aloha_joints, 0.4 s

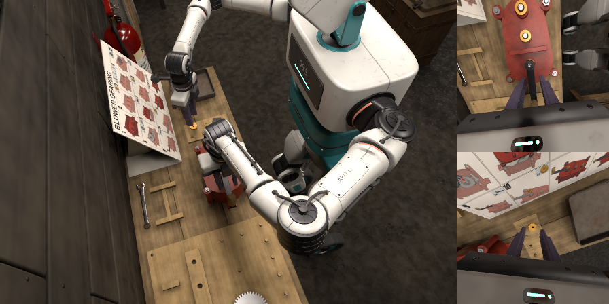R joints 86 45 -94 104 -94 84 -91, 454 -200 894, 1 0 -100, -49 -87 0, 38. L joints 100 32 -105 111 95 -78 -11, 403 109 927, 0 0 -100, -100 -3 0, 36. Torso joints 378. Base. Camera 459 559 1824, -8 -52 -85, -96 27 -7
[1.754, 0.566, -1.836, 1.945, 1.653, -1.361, -0.193, 0.28, 1.507, 0.787, -1.644, 1.813, -1.647, 1.464, -1.594, 0.30, 0.378, 0.000, 0.000, 0.000]

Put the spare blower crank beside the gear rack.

[1.753, 0.566, -1.837, 1.945, 1.651, -1.360, -0.193, 0.28, 1.540, 0.801, -1.617, 1.848, -1.609, 1.514, -0.697, 0.30, 0.378, 0.000, 0.000, 0.000]
